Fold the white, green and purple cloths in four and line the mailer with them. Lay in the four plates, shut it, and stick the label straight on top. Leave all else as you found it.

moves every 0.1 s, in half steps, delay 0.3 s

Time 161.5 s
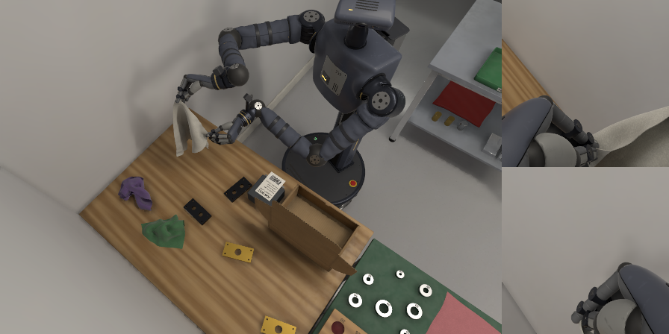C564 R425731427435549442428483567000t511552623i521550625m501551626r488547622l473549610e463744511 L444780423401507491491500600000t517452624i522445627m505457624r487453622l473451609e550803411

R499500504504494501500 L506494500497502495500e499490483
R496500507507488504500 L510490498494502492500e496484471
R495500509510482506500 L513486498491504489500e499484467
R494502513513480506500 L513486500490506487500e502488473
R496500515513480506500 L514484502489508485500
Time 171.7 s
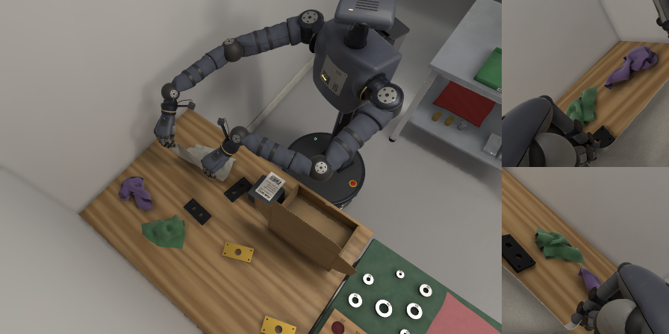C564 R401803425503598481463484409000t511553622i521549625m501551626r488547622l473549610e464756510 L442803396481598496582518554000t516451624i522445627m505457623r487453622l473451609e546768378

hold
L502500501
R502504504 L503504503
R503508505497500500500 L505508507499500502500
R507514511493500502500e497508537 L511514515495500503500
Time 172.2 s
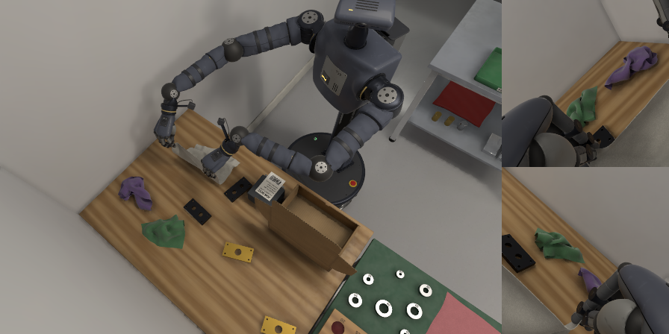C564 R401803425503598481463484409000t511553622i521549625m501551626r488547622l473549610e464756510 L442803396481598496582519554000t516451624i522445627m505457623r487453622l473451609e546768378

R511520517490500505500 L516520521492500506500
R515526523490500505500 L515524523491500508500
R516526524489500507500 L515526523490500505500
R515524523489500507500 L516526524490500505500
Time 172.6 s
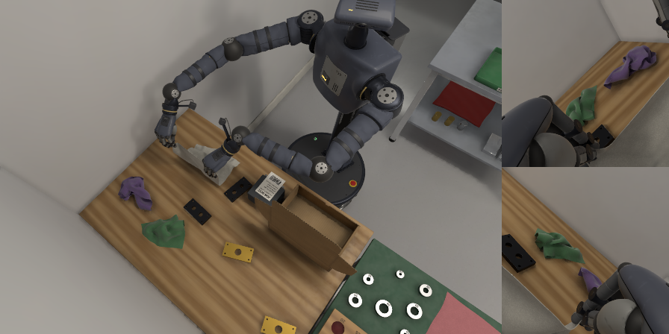C564 R401805427502598478463480409000t511553622i521549625m501551626r488547622l473549610e464758517 L444805398479598493582521553000t516451624i522445627m505457623r487453622l473451609e548770378

R513524524489500507500 L516526527491500508500
R515524523489500507500 L518526525491500508500
R516524524490500505500 L518524525490500505500
R516524524490500505500 L518524525489500507500
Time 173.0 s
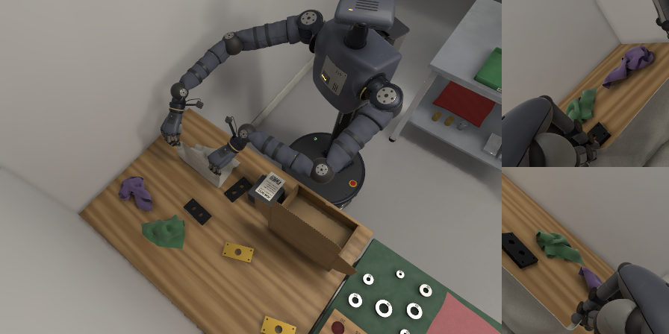C564 R404811432497596471464472411000t511553622i521549625m501551626r488547622l473549610e464764529 L447811403474596487581529551000t516451624i522445627m505457623r487453622l473451609e549775379

R516522527489500507500 L516524524489500507500e502514507
R516522527489500507500 L518524525489500507500
R515524526489500507500 L518522525489500507500
R516524524489500507500 L519524527491500508500
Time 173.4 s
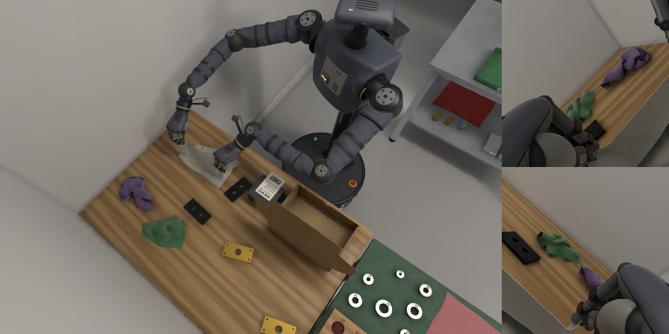C564 R408816437492593464465463414000t511553622i521549625m501551626r488547622l473549610e466769538 L451816408469593480579537549000t516451624i522445627m505457623r487453622l473451609e550780381

R516524524489500507500 L519524527491500508500
R518524525489500507500 L518524525489500507500
R516524527489500507500 L516524527489500507500
R518522525489500507500 L515522526489500507500
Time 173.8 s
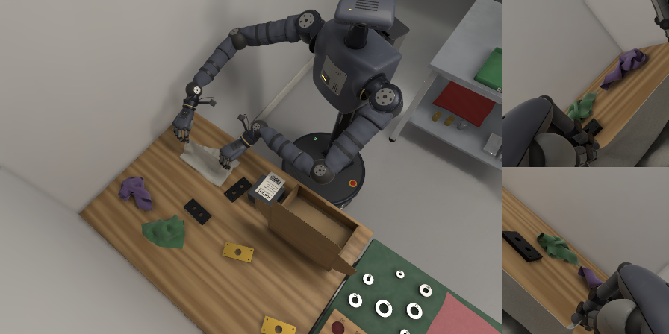C564 R411821442487589456467455417000t511553622i521549625m501551626r488547622l473549610e470775546 L454821413464589473576545546000t516452624i522445627m505457623r487453622l473451609e551784383

R516522524492500506500 L516520524490500505500e497512516
R514516517493500505500 L513516516493500505500e497506510
R508508509 L508510509496500502500
R505504504499500502500 L503506503
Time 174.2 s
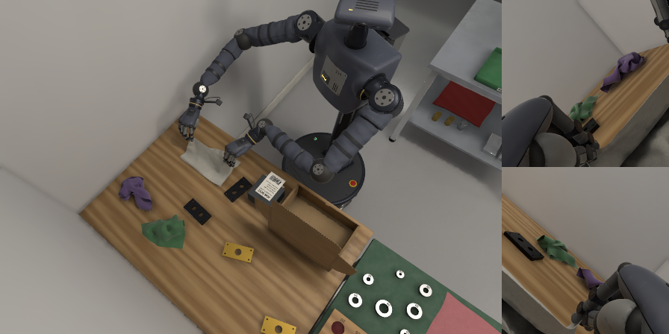C564 R415826447483585450470447421000t511553622i521549625m501551626r488547622l473549610e476783553 L458826418459585466574552542000t516452624i522445627m505457623r487453622l473451609e551788387

hold
R500500500
L499500502499500502500
hold
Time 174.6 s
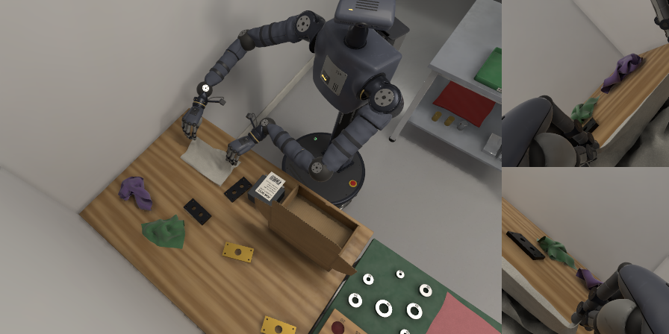C564 R416827449481583448471445422000t511553622i521549625m501551626r488547622l473549610e478785554 L459828420458583464573554541000t516452624i522445627m505457623r487453622l473451609e551788387

L502500501
hold
hold
hold
